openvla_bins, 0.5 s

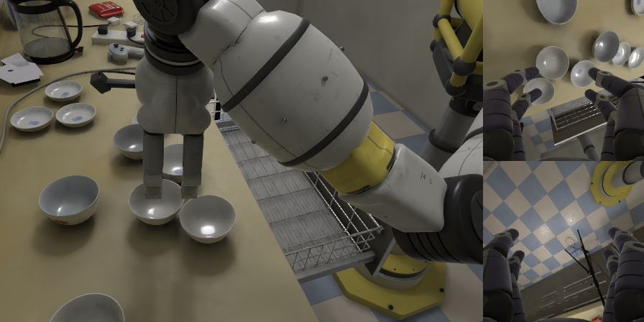R 595 -872 1542, -6 75 66, -24 63 -74, 202, tips 29 -117 235, 29 116 235, -29 116 235, -29 -116 235. L -131 -10 678, -19 56 81, -11 -83 55, 113, tips 29 69 235, 29 -69 235, -29 -69 235, -29 69 235. Camera 1492, 7 -75 -66

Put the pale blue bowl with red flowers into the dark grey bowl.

128 128 128 128 128 128 255 128 128 128 128 128 128 128 128 128 128 128 128 34 141 130 97 137 137 143 128 128 128 128 128 128 128 128 128 128 128 128
